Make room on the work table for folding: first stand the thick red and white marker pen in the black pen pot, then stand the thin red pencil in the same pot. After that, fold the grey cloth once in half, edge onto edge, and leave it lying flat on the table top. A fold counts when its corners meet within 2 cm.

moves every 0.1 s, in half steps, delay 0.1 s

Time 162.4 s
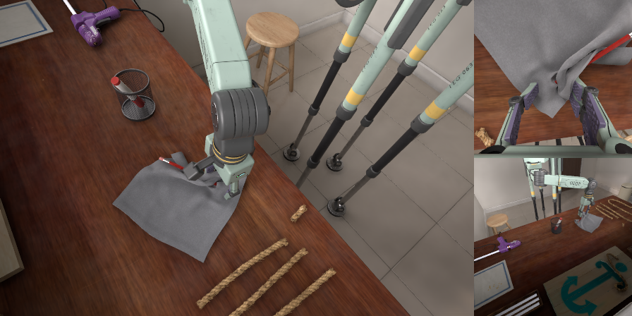C557 R506633318496600508447491584056e495560402

hold
hold
hold
hold
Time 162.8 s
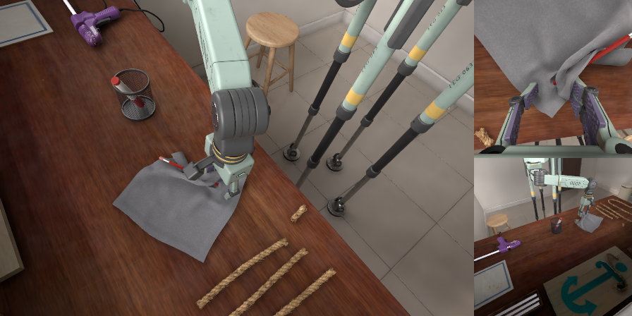C557 R506633319496600508447491584057e495560402

hold
hold
hold
hold
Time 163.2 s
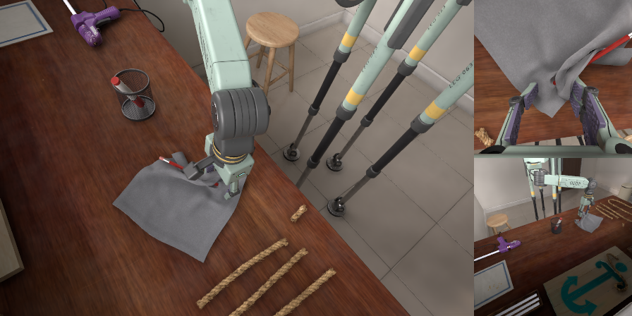C557 R506633319495600508447491584057e495560402

hold
hold
hold
hold
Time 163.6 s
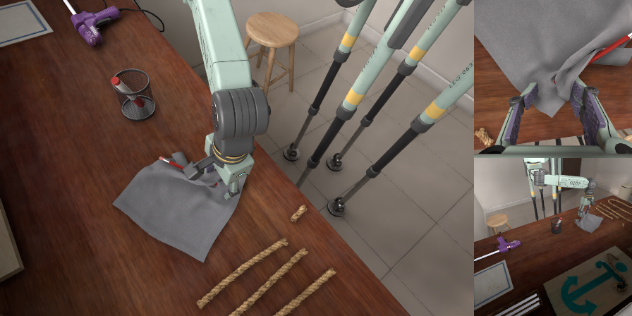C557 R506633319495600508447491584057e495560402

hold
hold
hold
hold
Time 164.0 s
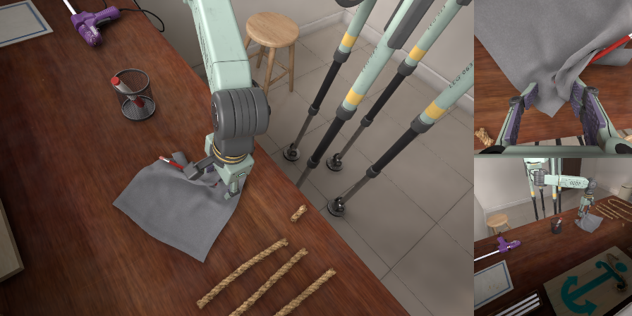C557 R506633319495600508447491584057e495560402

hold
hold
hold
hold
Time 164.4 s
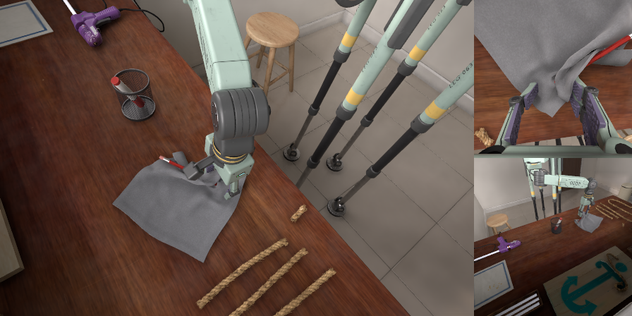C557 R506633319495600508447491584057e495560402

hold
hold
hold
hold
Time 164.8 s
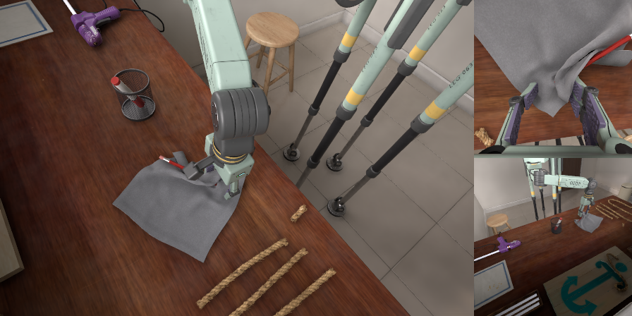C557 R506633319495600508447491584057e495560402

hold
hold
R501502504500500500505
R501500508500502500509
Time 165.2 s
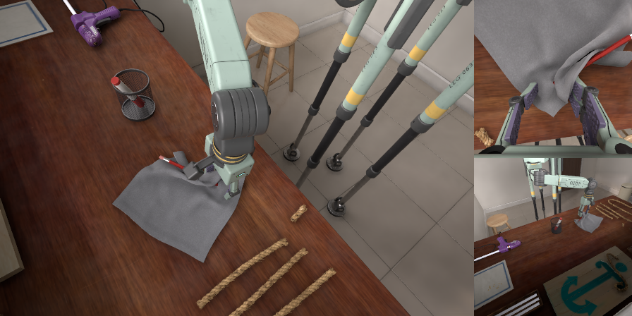C557 R506633319496600508447491584058e495559402

R501496508500504500500
R503492509498508500504
R503488509494514499500
R501486508492518497500
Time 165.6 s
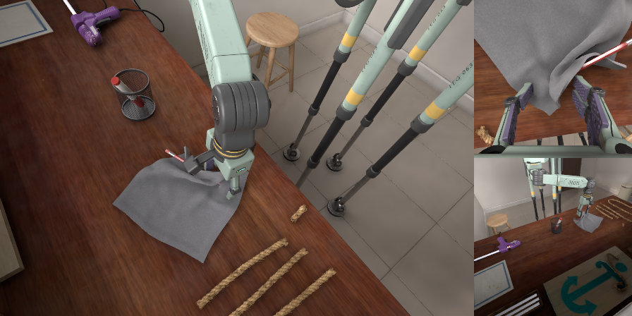C557 R506632321496600506452493588068e494558405

R499486508493522495500
R499486506493522495500
R497484506494520497500
R495482505496520499495
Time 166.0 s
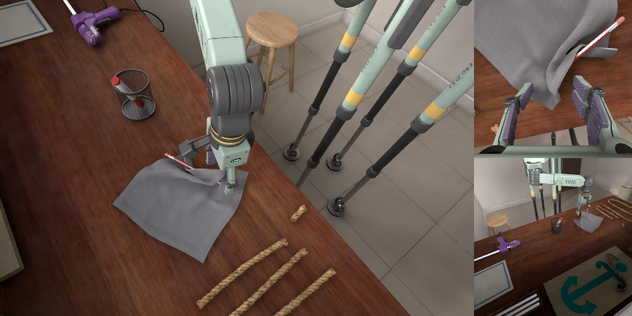C557 R506628322500600501467499594068e493557410

R493482505498520500500
R491482505500520500493
R489482504500518500500
R489484504500516500500
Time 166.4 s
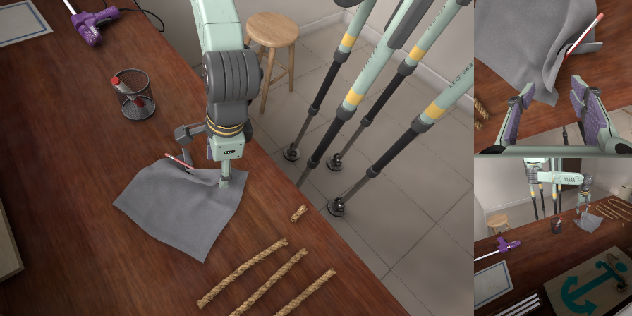C557 R504625323500600500481500598061e493554412

R491488503500512500500
R494492501500508500500
R496496501
R498498502502502500503
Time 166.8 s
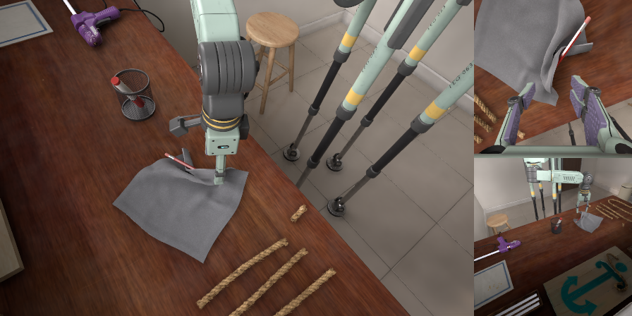C557 R503623324500600500488500599061e493553413

R500500500
R500500500500500500500
R500500500500500500496
hold
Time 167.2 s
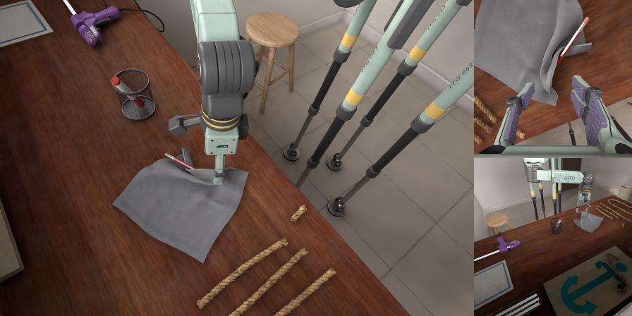C557 R503622324500600501488499599064e493553413

hold
hold
hold
R498502502500494500500
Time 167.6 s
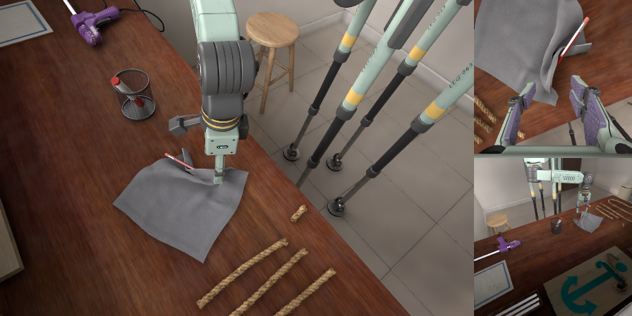C557 R503622324500600501488499599060e493553413

R496502501500488500500
R493500503500482500503
R491498503500476500496
R491500505500470500500
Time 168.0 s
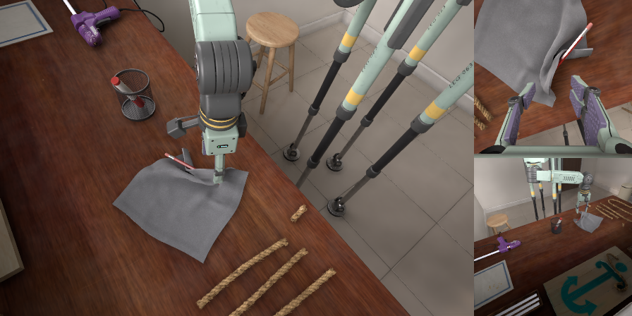C557 R502622324500600501475499597063e493554413

R489500504500466500491
R490500502500466500500
R490500502500464500500
R489500504498464498500
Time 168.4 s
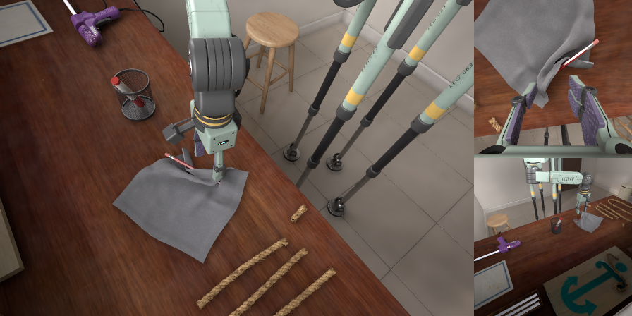C557 R499623325499600501451499587054e492555414

R487500504498466498496
R487500504500466500500
R490500502500466500497
R489500504500466500500
